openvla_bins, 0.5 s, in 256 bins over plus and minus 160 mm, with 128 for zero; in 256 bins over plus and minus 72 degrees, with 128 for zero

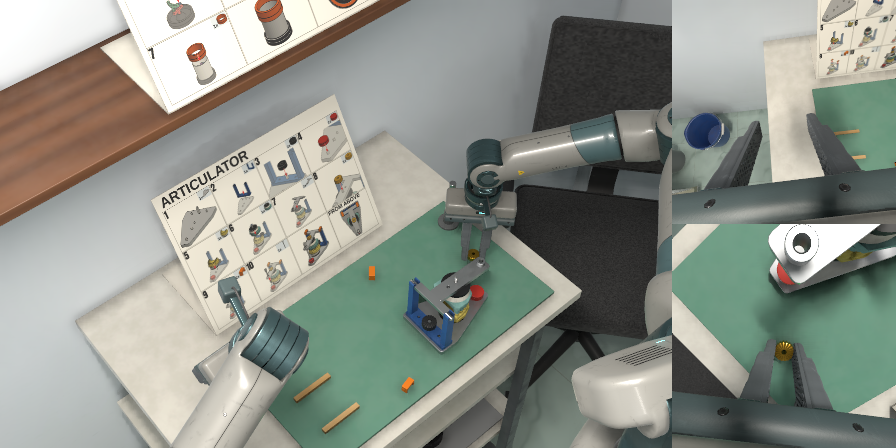R 273 58 1879, 2 64 77, -99 -7 8, 22. L -167 197 1371, -35 21 91, 75 -52 41, 60. Camera 1522, -2 -64 -77

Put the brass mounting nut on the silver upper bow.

122 95 67 128 122 122 22 128 128 128 128 128 128 120
